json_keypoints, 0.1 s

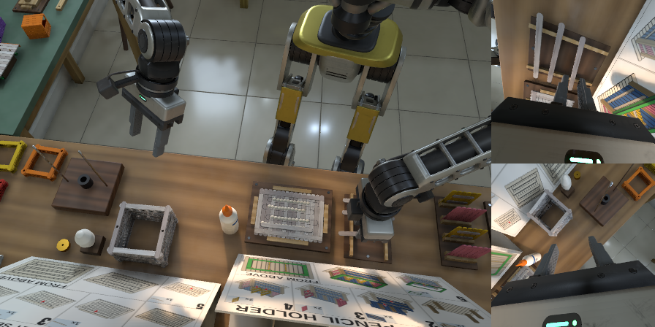R 510 -297 205, 38 -20 -90, -40 -92 4, 58. L 489 146 54, 1 0 -100, 96 29 1, 18. Base. Camera 809 28 807, -45 -19 -87, -34 94 -3
{"right": {"points": [465.2, -272.7, 313.5, 525.8, -261.2, 203.4, 494.9, -332.5, 206.5]}, "left": {"points": [487.8, 145.8, 173.6, 506.9, 151.1, 53.7, 470.3, 140.0, 53.5]}, "base": [0.0, 0.0, 0.000]}

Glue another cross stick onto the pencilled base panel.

{"right": {"points": [465.2, -272.6, 313.5, 525.8, -261.1, 203.5, 494.9, -332.4, 206.5]}, "left": {"points": [487.7, 147.8, 170.5, 506.8, 153.1, 50.7, 470.2, 142.0, 50.4]}, "base": [0.0, -0.1, 0.000]}
